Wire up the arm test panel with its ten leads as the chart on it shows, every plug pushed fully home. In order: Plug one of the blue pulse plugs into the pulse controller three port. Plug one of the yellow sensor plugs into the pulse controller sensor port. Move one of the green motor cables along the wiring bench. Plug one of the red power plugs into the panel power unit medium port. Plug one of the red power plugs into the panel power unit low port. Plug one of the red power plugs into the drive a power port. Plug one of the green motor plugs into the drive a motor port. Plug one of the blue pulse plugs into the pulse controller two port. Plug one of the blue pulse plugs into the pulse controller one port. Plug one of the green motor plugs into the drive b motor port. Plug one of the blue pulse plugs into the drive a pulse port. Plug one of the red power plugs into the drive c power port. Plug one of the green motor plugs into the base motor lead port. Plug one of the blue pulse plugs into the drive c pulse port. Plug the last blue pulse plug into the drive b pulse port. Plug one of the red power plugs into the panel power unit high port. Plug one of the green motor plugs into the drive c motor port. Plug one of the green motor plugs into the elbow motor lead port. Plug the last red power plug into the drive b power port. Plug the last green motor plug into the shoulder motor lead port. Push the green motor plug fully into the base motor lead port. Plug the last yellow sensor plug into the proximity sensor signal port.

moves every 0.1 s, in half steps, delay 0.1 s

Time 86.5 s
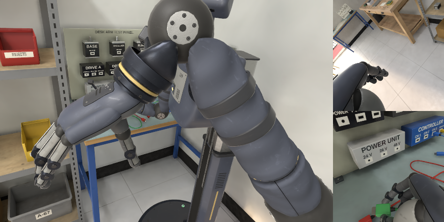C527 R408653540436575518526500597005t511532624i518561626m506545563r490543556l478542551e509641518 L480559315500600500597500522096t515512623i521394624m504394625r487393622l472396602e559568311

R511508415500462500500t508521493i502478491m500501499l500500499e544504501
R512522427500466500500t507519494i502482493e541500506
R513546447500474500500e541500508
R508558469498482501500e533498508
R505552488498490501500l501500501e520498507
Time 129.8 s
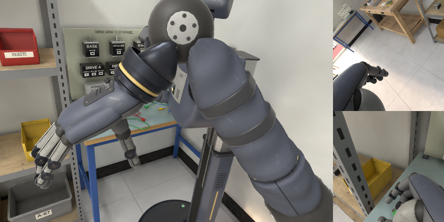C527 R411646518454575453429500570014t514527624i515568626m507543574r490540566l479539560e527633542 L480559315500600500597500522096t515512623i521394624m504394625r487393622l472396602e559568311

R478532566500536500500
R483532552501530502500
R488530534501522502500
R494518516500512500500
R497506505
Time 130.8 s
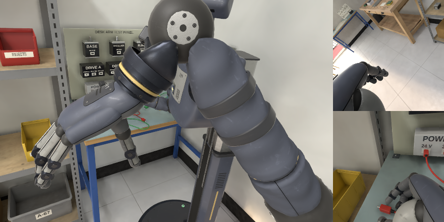C527 R404657534442575468452500588014t514527624i515568626m507543574r490540566l479539560e523638530 L480559315500600500597500522096t515512623i521394624m504394625r487393622l472396602e559568311

R478542510
R487538507500504500500
R495528503
R499516502
hold
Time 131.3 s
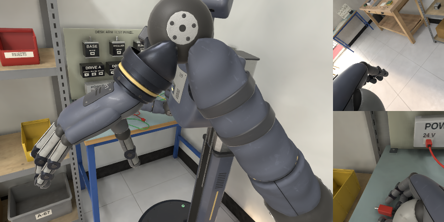C527 R400666536440575471456500590014t515527624i515568626m507543574r490540566l479539560e520639527 L480559315500600500597500522096t515512623i521394624m504394625r487393622l472396602e559568311

R500504500500500500500t500499500
hold
Rt500503500i500495500
Rt499504500i500494500
Ri500494500
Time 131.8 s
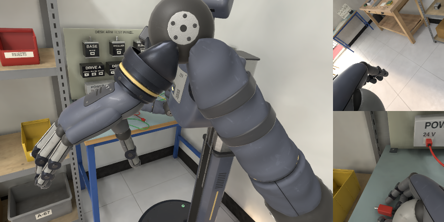C527 R400666536440574471456500590011t515528624i515565626m507543574r490540566l479539560e520639527 L480559315500600500597500522096t515512623i521394624m504394625r487393622l472396602e559568311

Rt500504500i501493499
Rt500504500i501493500
hold
Rt499504500i500495500
Rt499503499i500496498
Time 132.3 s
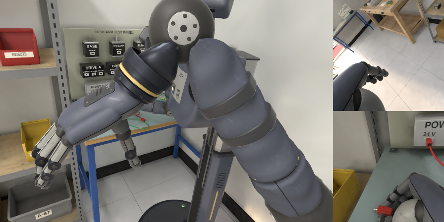C527 R400666536440574471456500590004t516531625i516558626m507543574r490540566l479539560e520639527 L480559314500600500597500522096t515512623i521394624m504394625r487393622l472396602e559568311

Rt499508498i501492497m500500498r500500498l500501498
Rt500512496i502488495m500500497r500500497l501500497
Rt500513496i502488496m500500497l501501497
Rt500514496i502487496m500500497r500500497l501501497
Rt500513496m500500497r500500497
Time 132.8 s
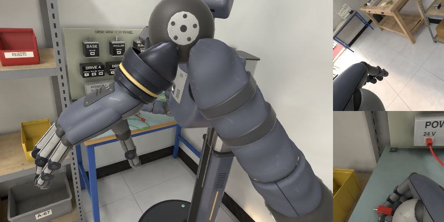C527 R400666536440574470456500590002t516532624i516556625m507543571r490540563l479540556e520639527 L480559314500600500597500522096t515512623i521394624m504394625r487393622l472396602e559568311

R501498502m500500497l500500498
R501478502500508500500m500500497r500500497l500500498
R501452502500518500500t500511497i502490496m500500497l500500498
R500432500500528500500t500510497m500500497r500501497l500501498e471512460
R499424498498534499500t500509498i501492497m500500497l500501498e459506471
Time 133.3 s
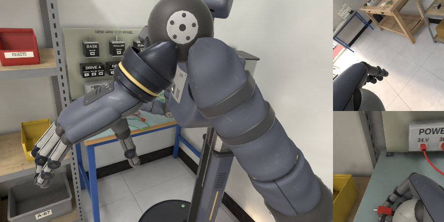C527 R400657537437574478467500594002t516532624i516557626m507544566r490540559l479540553e517641522 L480559315500600500597500522096t515512623i521394624m504394625r487393622l472396602e559568311

R500428506495538497500t500510497i501490497m500500497e453500485
R500436515495538497500t501511497i502489496m500501498r499501499l500501499e447498487
R499446519493536498500t501513496i502488495l500501499e444494500
R497454521489536497500i502487495m500501499e443492502
R496458524489538499500r500501499e439490489
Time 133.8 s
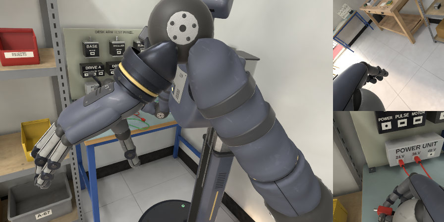C527 R400641541434575495501507600003t515533624i516556625m507545563r490541557l478542551e504640520 L480559315500600500597500522096t515512623i521394624m504394625r487393622l472396602e559568311

R496460526489538499500t502513496
R498462525489536499500t502512496i502489496r500501499
R498460525489536499500t501508498i501492498r500501499
R498458523490536501500t501505498i501494498m500500501r500501501l500499501
R498456523488536503500t501506499i501493498m500499502r500500501
